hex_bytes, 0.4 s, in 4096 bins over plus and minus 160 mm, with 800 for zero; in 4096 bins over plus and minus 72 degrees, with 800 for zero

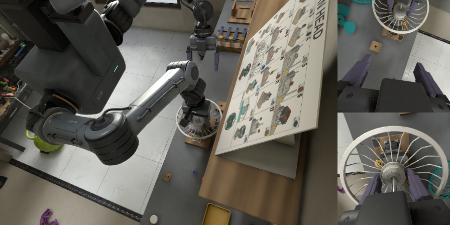R -40 785 409, 0 100 0, 95 0 -32, 57. L -2 691 596, -10 87 -49, -98 0 20, 94. Base. Camera 907, -18 85 49, 98 20 0

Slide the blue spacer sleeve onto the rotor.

80880D615800800800653800800800800800800012800800800
